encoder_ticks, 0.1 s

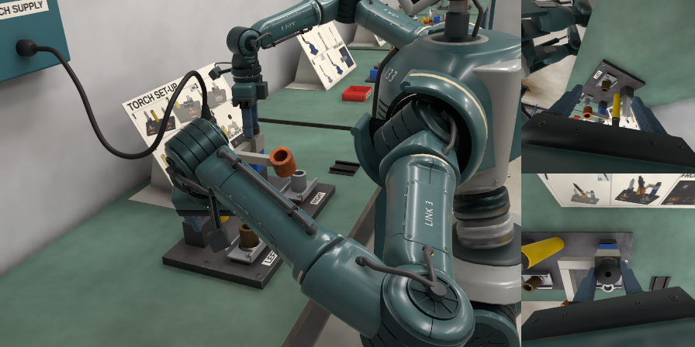R joints 115 27 -113 92 -67 79 47, 482 -110 1041, 0 0 -100, 20 -98 0, 40. L joints 134 108 -114 126 117 -88 -47, 302 337 1065, 18 -55 -82, 95 31 0, 89. Torso joints 410. Base. Camera -48 914 1460, 41 -81 -42, -91 -42 -7
3357,2350,761,3090,1282,2948,2578,40,3567,3279,751,3478,3377,1041,1519,89,410,0,0,2048

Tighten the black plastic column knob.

3371,2341,742,3090,1289,2933,2779,35,3567,3279,750,3477,3378,1042,1517,89,410,0,0,2048
